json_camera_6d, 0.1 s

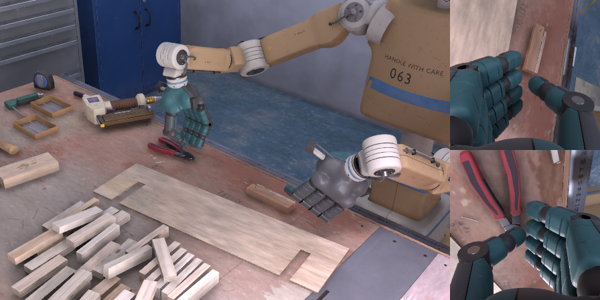R -115 -33 1721, 12 88 47, 77 -38 51, 0, tips 0 -12 177, 43 12 182, 14 12 182, -14 12 182, -43 12 182. L 203 105 1394, -46 35 81, 40 -73 55, 9, tips 0 19 181, 43 -15 183, 14 -15 183, -14 -15 183, -43 -15 183. Camera 886, 3 -87 -50
{"right": {"position": [-0.115, -0.033, 1.721], "rotation": [-0.625, -0.300, 0.721, 0.772, -0.377, 0.512], "gripper": 0.000, "thumb": [0.000, -0.012, 0.177], "index": [0.043, 0.012, 0.182], "middle": [0.014, 0.012, 0.182], "ring": [-0.014, 0.012, 0.182], "little": [-0.043, 0.012, 0.182]}, "left": {"position": [0.203, 0.105, 1.394], "rotation": [-0.789, -0.581, -0.197, 0.404, -0.734, 0.546], "gripper": 0.009, "thumb": [0.000, 0.019, 0.181], "index": [0.043, -0.015, 0.183], "middle": [0.014, -0.015, 0.183], "ring": [-0.014, -0.015, 0.183], "little": [-0.043, -0.015, 0.183]}}

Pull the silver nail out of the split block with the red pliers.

{"right": {"position": [-0.115, -0.033, 1.720], "rotation": [-0.620, -0.292, 0.728, 0.774, -0.382, 0.505], "gripper": 0.001, "thumb": [0.000, -0.013, 0.178], "index": [0.043, 0.011, 0.182], "middle": [0.014, 0.011, 0.182], "ring": [-0.014, 0.011, 0.182], "little": [-0.043, 0.011, 0.182]}, "left": {"position": [0.203, 0.105, 1.394], "rotation": [-0.789, -0.581, -0.197, 0.404, -0.734, 0.546], "gripper": 0.009, "thumb": [0.000, 0.018, 0.180], "index": [0.043, -0.015, 0.184], "middle": [0.014, -0.015, 0.184], "ring": [-0.014, -0.015, 0.184], "little": [-0.043, -0.015, 0.184]}}
